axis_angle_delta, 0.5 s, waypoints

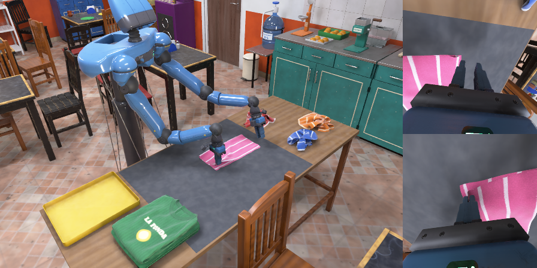R 577 -167 834, 7 -5 -100, -81 57 -8, 2. L 776 106 884, 33 -23 -91, 75 -53 41, 24. Base. Camera 989 -1508 1981, -30 78 -56, 94 34 -3

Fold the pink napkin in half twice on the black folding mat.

right position: -0.3 0.1 0.2; rotation: -0.80 -0.60 0.00 1.1; gripper: 0.6
left position: 0.0 0.0 0.0
base: 0.0 0.0 0.0
